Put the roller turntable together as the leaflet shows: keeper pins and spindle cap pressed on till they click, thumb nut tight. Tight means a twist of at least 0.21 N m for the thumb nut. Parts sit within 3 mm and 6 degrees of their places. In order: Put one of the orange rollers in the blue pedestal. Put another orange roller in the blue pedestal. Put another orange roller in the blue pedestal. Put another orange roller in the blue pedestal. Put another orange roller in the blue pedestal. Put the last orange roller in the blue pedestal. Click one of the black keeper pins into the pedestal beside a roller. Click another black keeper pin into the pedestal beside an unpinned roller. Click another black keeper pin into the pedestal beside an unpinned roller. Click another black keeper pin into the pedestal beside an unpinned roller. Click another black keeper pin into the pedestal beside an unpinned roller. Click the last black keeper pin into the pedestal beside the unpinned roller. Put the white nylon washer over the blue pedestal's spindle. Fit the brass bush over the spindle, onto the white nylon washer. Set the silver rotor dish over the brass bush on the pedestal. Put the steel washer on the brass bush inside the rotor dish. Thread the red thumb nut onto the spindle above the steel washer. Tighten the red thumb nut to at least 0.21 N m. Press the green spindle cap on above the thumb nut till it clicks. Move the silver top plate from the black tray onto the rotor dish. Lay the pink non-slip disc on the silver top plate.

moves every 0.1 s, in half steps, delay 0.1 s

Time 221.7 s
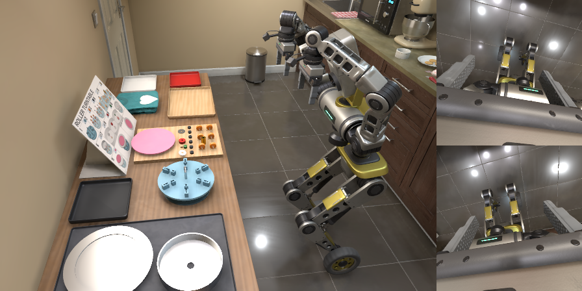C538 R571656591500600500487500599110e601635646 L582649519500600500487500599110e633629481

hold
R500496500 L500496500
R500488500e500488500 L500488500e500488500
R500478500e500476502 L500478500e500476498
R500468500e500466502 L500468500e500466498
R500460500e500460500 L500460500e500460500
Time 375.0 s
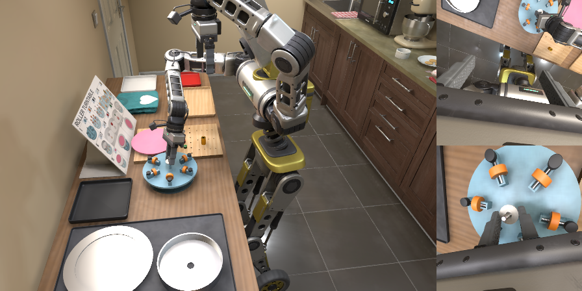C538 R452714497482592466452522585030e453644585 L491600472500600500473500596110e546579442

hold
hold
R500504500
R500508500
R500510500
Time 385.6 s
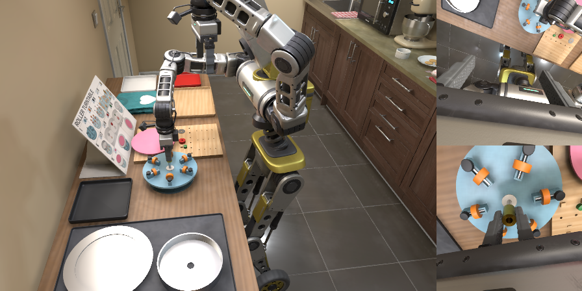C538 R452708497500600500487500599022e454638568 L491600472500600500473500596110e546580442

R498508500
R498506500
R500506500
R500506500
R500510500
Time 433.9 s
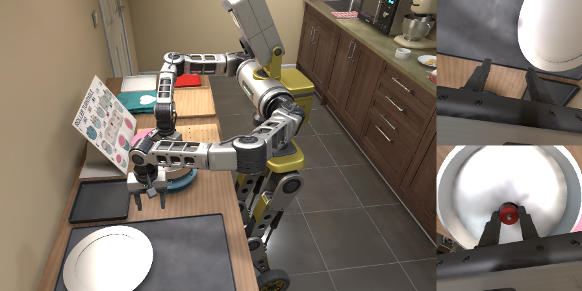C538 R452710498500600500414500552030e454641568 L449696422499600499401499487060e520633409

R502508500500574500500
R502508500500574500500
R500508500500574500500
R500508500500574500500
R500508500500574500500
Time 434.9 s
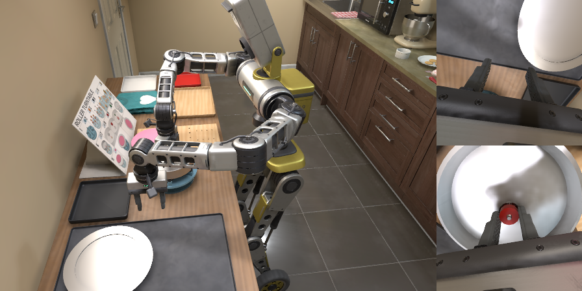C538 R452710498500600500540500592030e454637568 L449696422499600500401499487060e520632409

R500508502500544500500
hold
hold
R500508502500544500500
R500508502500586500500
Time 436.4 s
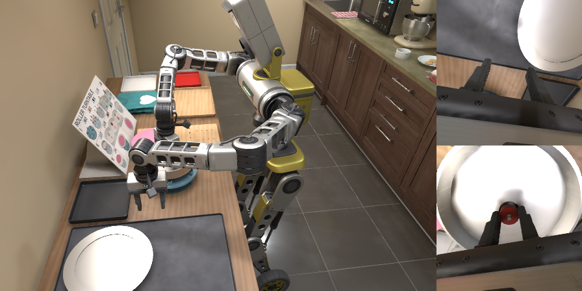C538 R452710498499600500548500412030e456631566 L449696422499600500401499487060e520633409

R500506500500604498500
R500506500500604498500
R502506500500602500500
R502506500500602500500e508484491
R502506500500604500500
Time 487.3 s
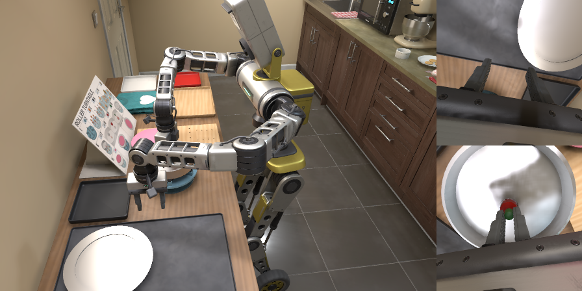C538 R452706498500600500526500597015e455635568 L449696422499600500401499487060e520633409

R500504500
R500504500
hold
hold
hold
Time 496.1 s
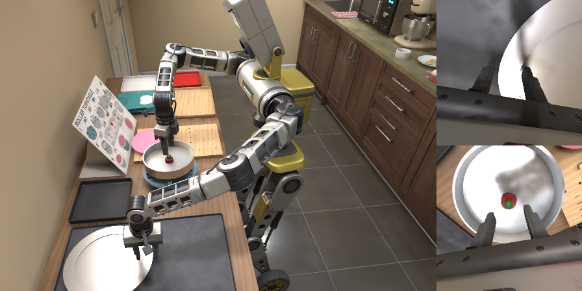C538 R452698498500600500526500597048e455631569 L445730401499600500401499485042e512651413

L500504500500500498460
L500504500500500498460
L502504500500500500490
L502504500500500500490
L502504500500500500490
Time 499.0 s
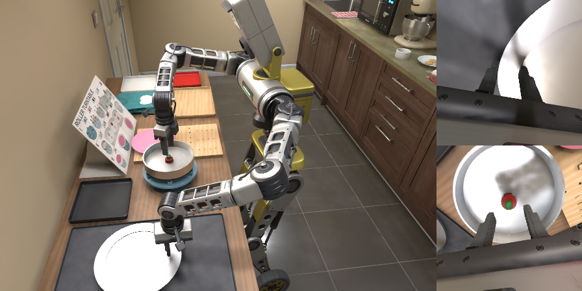C538 R452698498501600500526500597048e455631569 L469730405500600500401500485034e534647402

L559500510
L559502510
L559502510
L559502508
L562500506
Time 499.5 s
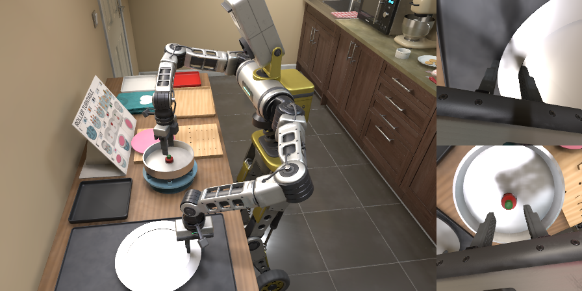C538 R452698498501600500526500597048e455632569 L486730408499600500401499485034e551646398

L564500507
L562502506
L558502506
L546502504
L530504503
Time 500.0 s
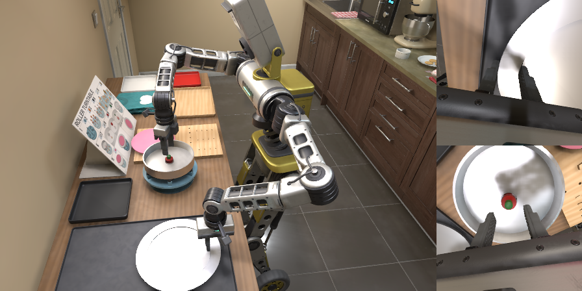C538 R452698498501600500526500597048e455632569 L500730410499600500401499485034e567648399

L516504503
hold
hold
hold
L502502500500500498514
L500502500500500498512
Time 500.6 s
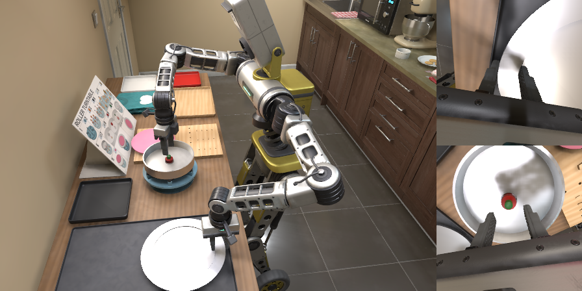C538 R452698498500600500526500597048e455632569 L502730410499600500401499485034e569648399

hold
L496498499
L496486499
L496470499
L498464500
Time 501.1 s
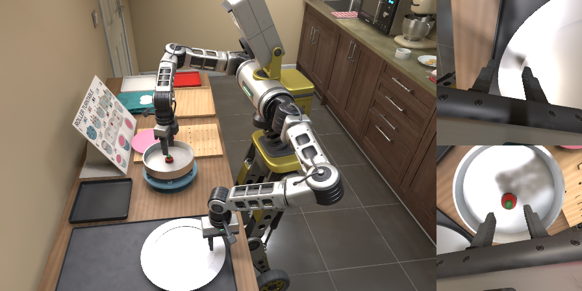C538 R452698498500600500526500597048e455632569 L502728410500600500401500485046e569648399

L498468500500500500505
L498480498
L500492500500500500497
hold
hold
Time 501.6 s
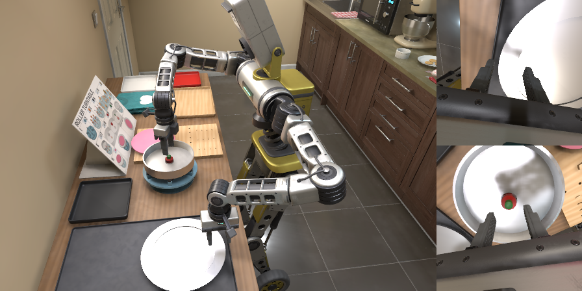C538 R452698498500600500526500597048e455632569 L502722410500600500401500485048e570647399

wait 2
L498500500
L496500501 B500500502
R501500496500498500500 L496500501500502500500 B500500504
R501500494 L496500501 B500500507
R503500492500498500500 L493500503500502500500 B500500509
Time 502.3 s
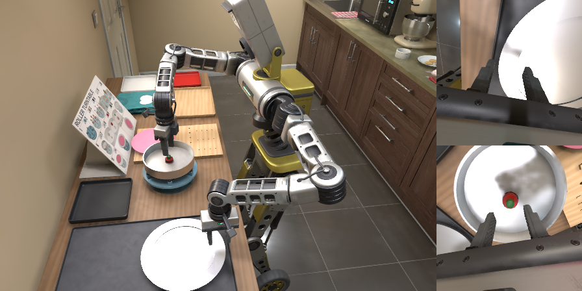C538 R452698496500600500524500597048e455632568 L502722410500600500401500485048e570647399

R503500492 L491500505500502500500 B500500511
R503500494500498500500 L487500506500504500500 B501500512
R501500494 L484500509500504500500 B501500514
R501500494500498500500 L480500511500504500500 B501500516
R503500494 L478500510500506500500 B500500518
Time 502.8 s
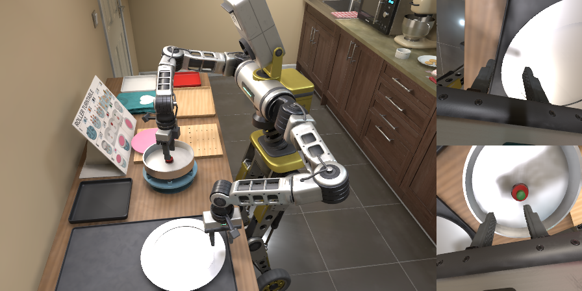C538 R454698490501600500518500598048e453632562 L504722409500600500401500483048e572647399

R503500494500498500500 L476500510500506500500 B500500520
R503500494 L474500512500506500500 B501500521
R501500494 L471500515500508500500 B501500521
L469502517500508500500e464492498 B501500522
R502500498500498500500 L467500517500508500500 B501500523
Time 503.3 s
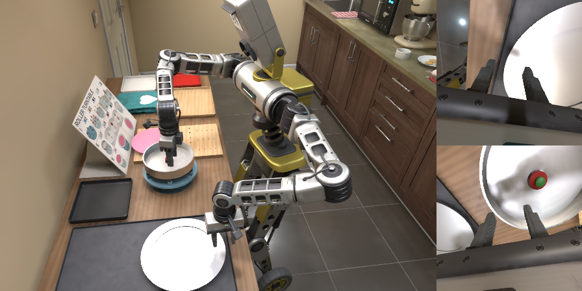C538 R459698480501600500508500600048e451632551 L506722408500600500402500482048e574645399

R502500498 L465500516500508500500 B501500524
L463500516500510500500 B501500524
R500500498 L463500516500510500500e458490499 B501500524
L462500518500510500500 B501500523
L462498518500510502500 B500500523
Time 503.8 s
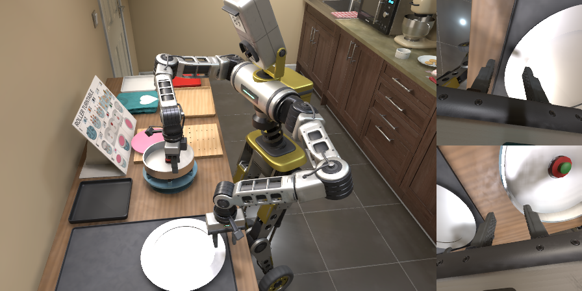C538 R463698472501600500499500600048e449632543 L506722408501600500402501481048e574644400

R500498502 L464500518502510502500 B500500522
R500500502 L465500516500508500500 B501500522
R498500502 L465500516500508500500 B501500521
L465500516500508500500 B501500519
R497500504500502500500 L467500515500508500500 B501500517
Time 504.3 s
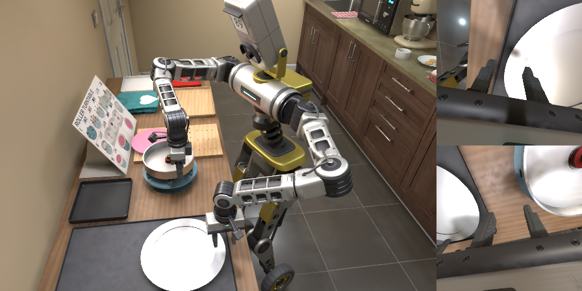C538 R467698464501600500491500600048e448632534 L506722408500600500402500481048e573643401

R497500506 L469500515500508500500 B501500516
L471500513500508500500 B500500515
R497500504 L476500512500506500500 B500500513
R497500506500502500500 L478500510500506500500 B500500511
R495500505 L478500508500506500500 B501500509
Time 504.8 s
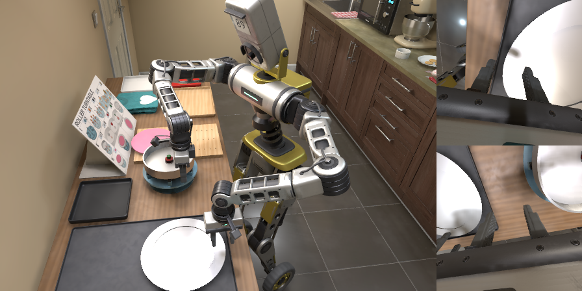C538 R470698461500600500486500599048e447632528 L505722409500600500402500483048e572643402

R495500505500502500500 L480500509 B501500507
R495500505 L485500508500502500500 B500500505
R495500505500502500500 L489500506500504500500e487492502
R497500506e499492506 L491498505
R497500506500502500500 L491498503
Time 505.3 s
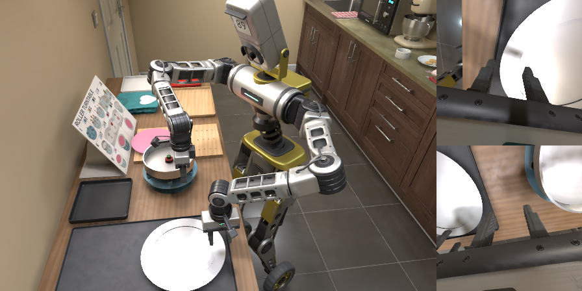C538 R470698460500600500486500599048e446632527 L502722410500600500401500485048e570642403

R497500504
L500502502
hold
R500500500 L500500500
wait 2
R498502487500498500500 L500498488500484500500
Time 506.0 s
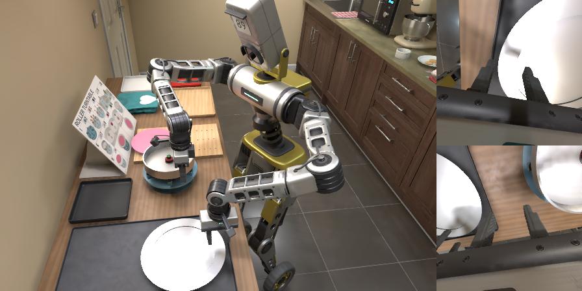C538 R470698461500600500487500599048e446631528 L501722410500600500401500485048e568642403

R495504473 L498496473500468500500
R494506466500496500500 L497498467500462500500
R493506468500496500500 L495500469500462500500
R493506470500496500500 L493500470500462500500
R493506470500496500500 L493498470500462500500
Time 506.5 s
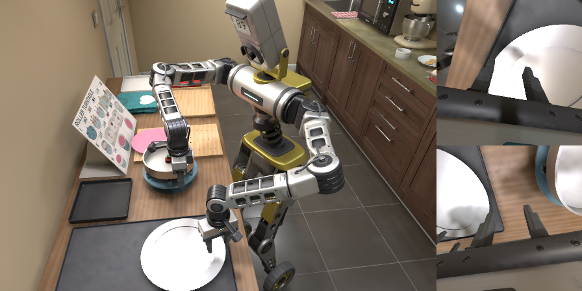C538 R468699454501600500484500599048e449633523 L501722403500600500410500456048e569642403

R493508470500496500500 L493498470500464500500
R493510470500496502500 L491500470498464500500
R493512470498496502500 L491500470498462500500
R495514469498496500500 L489498468500462502500
R495518471 L487498469500462502500
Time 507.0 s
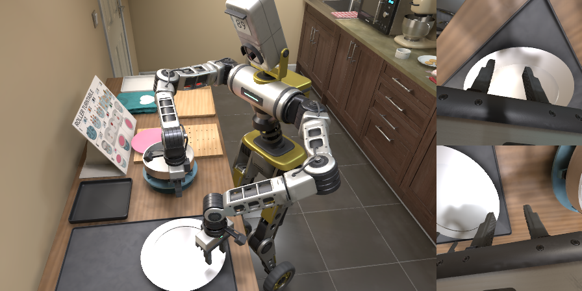C538 R466702446500600500481500598048e453636517 L499721395501600500431500428048e566643403

R496522473500496500500 L487500471500462500500
R496522475 L486502473500464500500e479496505
R496522477500496502500 L484502473500464500500
R495524479 L482500473498462500500
R497526481500496500500 L480502476500462500500
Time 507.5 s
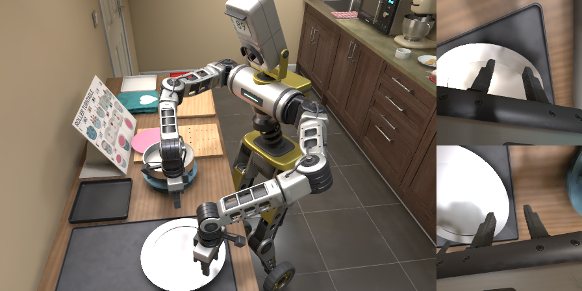C538 R466708439500600500477500597048e459642510 L495721387500600500461500408048e562643404

R497528483500496500500 L479504478500462500500
R496528487498496500500 L479506478500464500500
R496530489498496500500 L477504480498464502500
R496532489500496500500 L475506481498462500500
R500532490 L472506483500462500500
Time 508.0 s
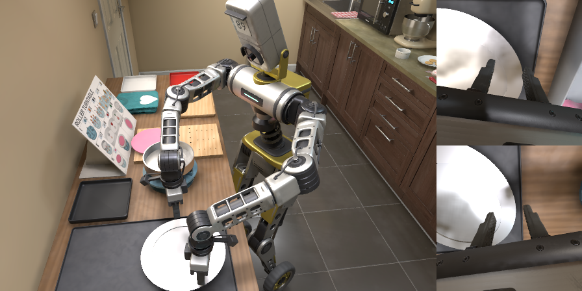C538 R465715435501600500474500597048e463647506 L489722381500600500495500400048e554646406

R499532492500496500500 L472506485500464500500
R499532496 L474506485500462500500
R498532500500496502500 L476506488498466502500
R498530500 L485514491498478502500
R500528500 L494520497
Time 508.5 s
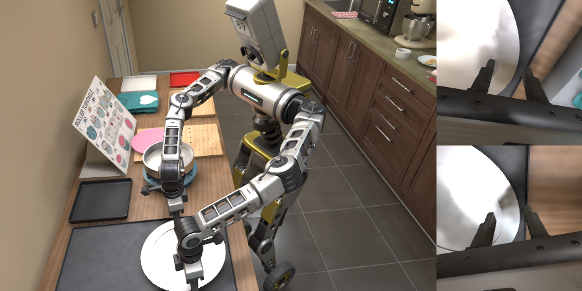C538 R464725434500600500470500595048e467654504 L482725377500600500530500404048e543650410

R500516500 L500516498500500500500
L500506500
R500500500
hold
R500502500500500500503 L500500500500500500503
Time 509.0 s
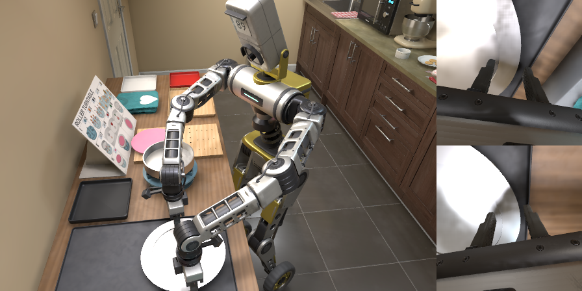C538 R464727434500600500470500596048e468655504 L482727377500600500530500404048e543651411

R500504500 L500504500
R500508500500500498493 L500508502500500500493
R500510500 L498510502
R500510502500500500491 L498508502
R500510502 L500508502
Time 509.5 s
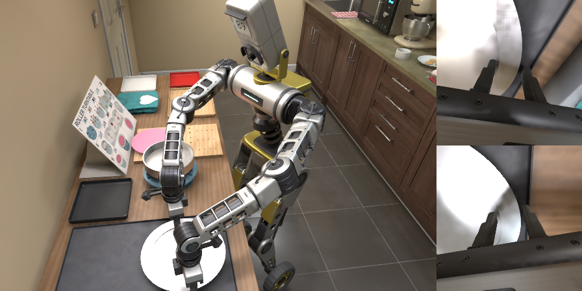C538 R464729434500600500470500595042e468657504 L482729377500600500530500404043e542652411

R500510502 L500508502
L500506502
L500504502500500500503
hold
hold
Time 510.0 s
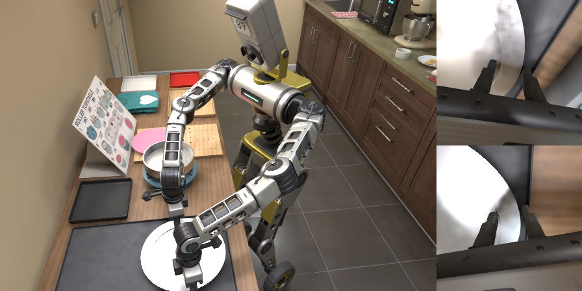C538 R464730434500600500470500595042e468657504 L482730378500600500530500404046e542653411

L500500498500500500496
hold
hold
hold
R500504500500500500497 L500502500500500500497
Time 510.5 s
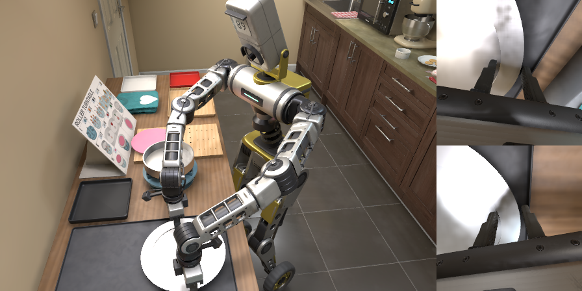C538 R464730434500600500470500595042e468657504 L482730378500600500530500404042e542653411

hold
hold
R500504502502500500461 L500502498500500500461
hold
hold
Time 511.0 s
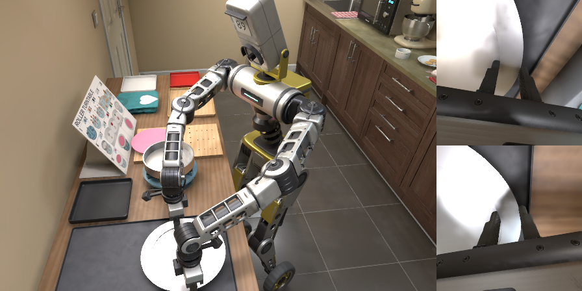C538 R464730434500600500471500596033e468657504 L482730378500600500529500404033e542653411

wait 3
R500502500 L498502500
R500500500 L498498500
R502498500 L498496500
R502494500 L498492500
R502490500 L498488500
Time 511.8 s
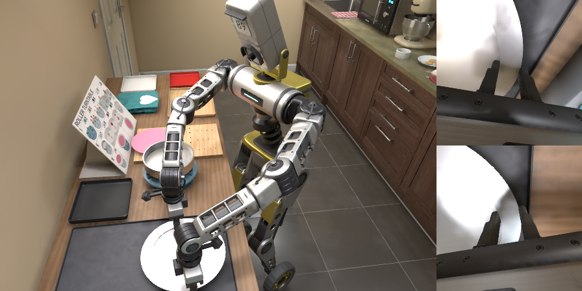C538 R464730434500600500471500596033e468657504 L482730378500600500529500404032e542653411

R504486501 L496486499
R504486501 L498484500
R504488501 L498486500
R502490500 L498488500
R502492500 L498490500
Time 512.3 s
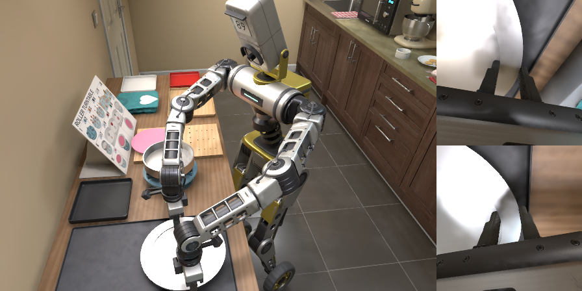C538 R464728434500600500471500596033e467656504 L482728378500600500528500404032e543652410

R504494501
hold
hold
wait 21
R502494500 L498490500
R502490502 L498486500
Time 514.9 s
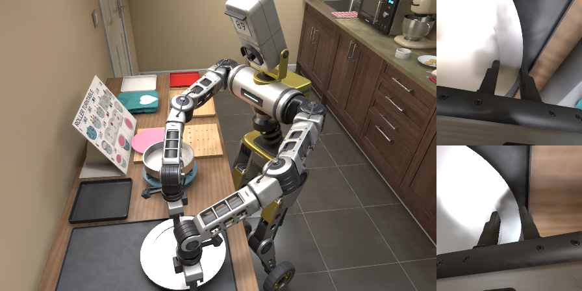C538 R464727434500600500471500596033e467655504 L482727378500600500528500404032e543651410

R502484502 L498482500
R502480502 L498478502
R501474504 L498472502
R501468504 L498468502
R499464506 L497462504
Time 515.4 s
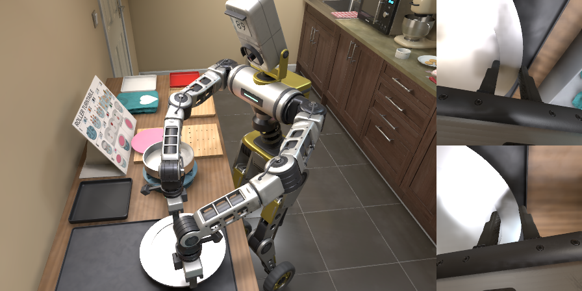C538 R464723434500600500471500596033e466653505 L482723378500600500528500404032e544649410

R499460508 L497460506
R498458512 L497458508
R500460514 L496458510
R499462516 L496458511
R499464518 L496458513
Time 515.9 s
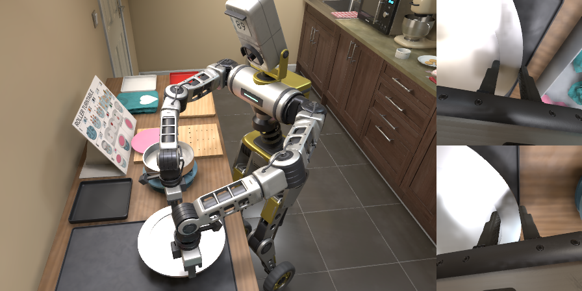C538 R463713437500600500471500596033e462647507 L481713381500600500528500404032e546644409

R499464520 L495460517
R498466522e482470521 L495462519
R498468526 L492466523e502474502
R495468528 L492468525
R495470532 L491470529
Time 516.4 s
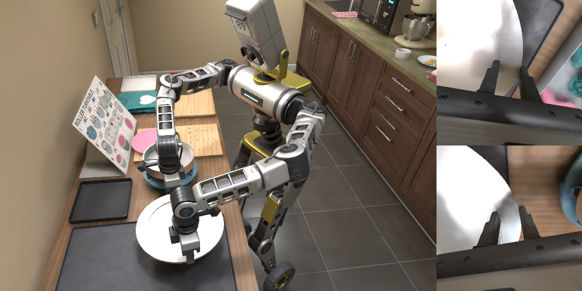C538 R462704443499600500471500596033e455638514 L480704387500600500528500404032e548637409

R495474532 L493472529
R495476532 L491474531
R494478534 L491476531
R497482532 L491480529
R497486528 L492484525
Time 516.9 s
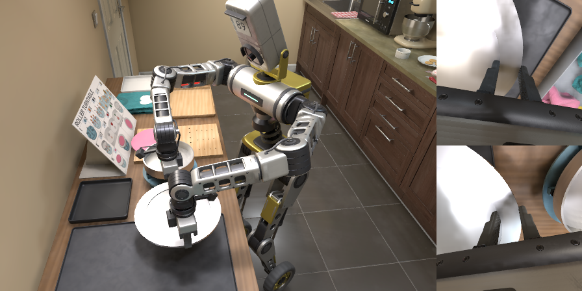C538 R460699451499600500471500596033e450635521 L478699395500600500528500404032e548634409

R498490522 L492488521
R499492518 L493488517
R500494512 L496490511
R501496508 L497492508
hold
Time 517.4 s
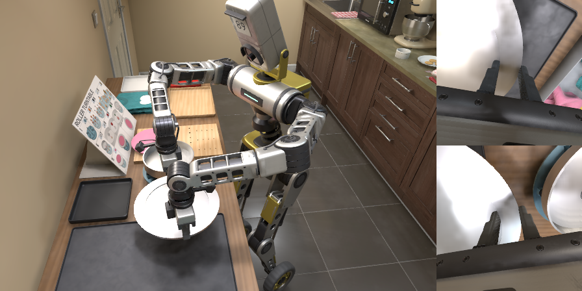C538 R459697456500600500471500596033e447633526 L477697400500600500528500404032e548632410

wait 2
R502498502 L498494502
R501498506 L497494506
R500496512 L496494511
R499496518 L493494517
R496496524 L492494523
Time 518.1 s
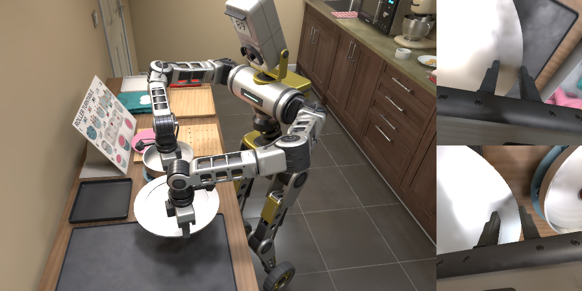C538 R459697457500600500471500596033e446633528 L477697401500600500528500404032e547632410

R493498529 L491496527
R492498533 L488494533
R494498537 L488494536
R493496543 L489492543
R492494549 L488492549
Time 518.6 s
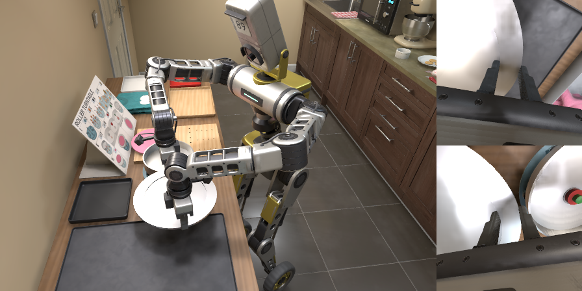C538 R456697466500600500471500596033e441632538 L474697410500600500528500404032e545631411

R491496551 L487494551
R491498551 L487494551
R491500551 L487496551
R489498551 L487496553
R489498551 L487496553
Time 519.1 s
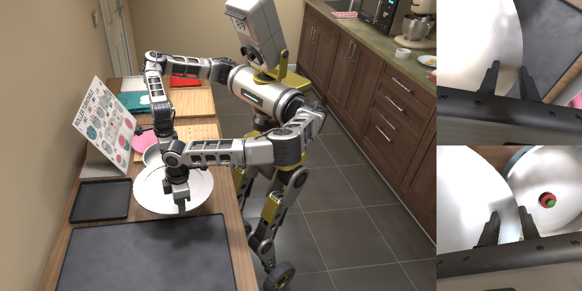C538 R453697480500600500471500596033e437631551 L471697424500600500528500404032e541629414

R491500551 L487496553
R492500549e496494550 L487496553
R492500549 L485496550
R491498551 L485496550
R491498553 L485498552
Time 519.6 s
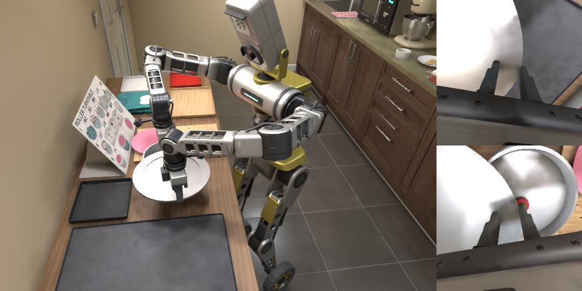C538 R450697493500600500471500596033e436631565 L468697438500600499528499404032e535628418

R491498553 L485498552
R491498551 L487498551e476490522
R493498552500498498500 L488498549
R493498554 L486500548
R491500553 L486500548
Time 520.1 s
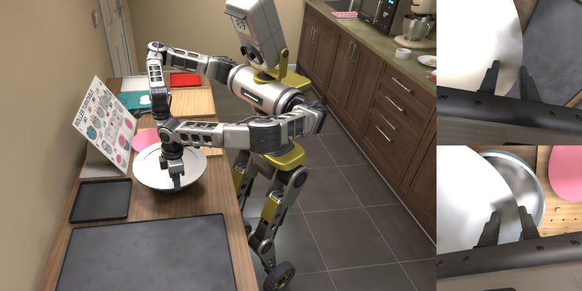C538 R447697508500600500471500596033e437633580 L465697452500600500528500404032e528627424

R491500551 L486498548
R492500549 L488498545
R493500543 L489498541
R492500537 L490498533
R495500532 L491498529
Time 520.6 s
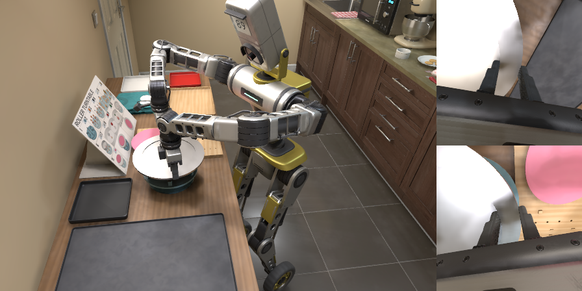C538 R444697519500600499471500596033e440635591 L462698463500600500528500404032e523627429

R496500526 L492498523
R497498520 L493498519
R500498514 L494498513
R500498510 L497496508
L497496504
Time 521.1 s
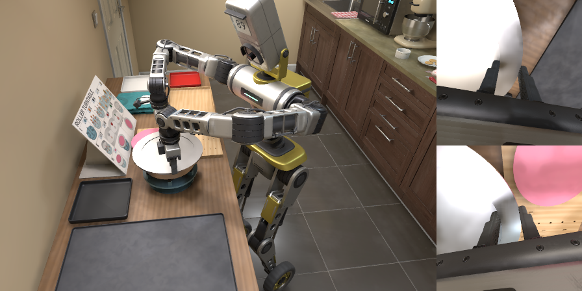C538 R443698525500600500471500596033e442637597 L460698469500600500528500404032e520627432

hold
hold
R502502498e499492496
R503506496 L499498496
R503508496 L499500496
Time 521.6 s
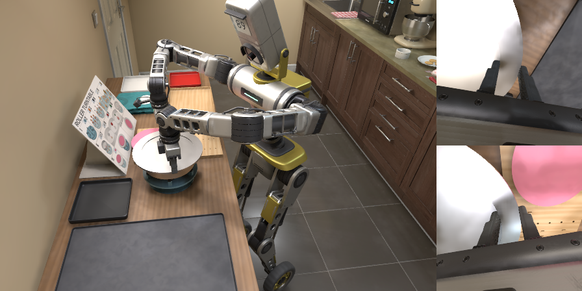C538 R443698526500600499471501596033e443637598 L460698470500600499528499404032e520627432

R502508498 L498504498
R500506498 L496504497
R500506500 L496502499
R502504500 L498500500
R502504500 L498500500
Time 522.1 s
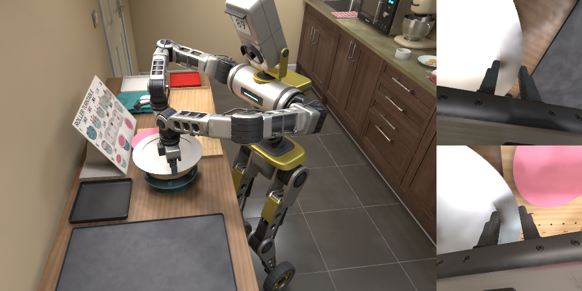C538 R442700525500600500471500596033e442637598 L460700469500600499528499404032e520628432

L498498500
hold
hold
R504498501
R504500503 L498496500
L498498500
